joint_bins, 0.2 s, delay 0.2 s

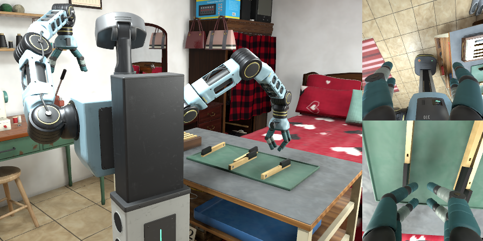R joints 32 139 -99 84 -32 56 81, 7 -702 89, 1 0 -100, 94 34 1, 16, tips 19 -16 131, 19 16 131, -19 16 131, -19 -16 131. L joints 139 3 -111 42 -44 115 -49, 474 60 429, 0 0 -100, 0 -100 0, 112, tips 19 66 131, 19 -66 131, -19 -66 131, -19 66 131. Torso joints 615. Base. Camera -874 406 520, 81 -54 -23, -56 -83 0

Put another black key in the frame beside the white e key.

134 127 119 126 130 125 128 35 128 128 128 128 128 128 128 128 128 128 128 128 128 128 128 128 128 128 128 255 128 128 128 128 128 128 128 128 128 128 128 128 128 128 128 128
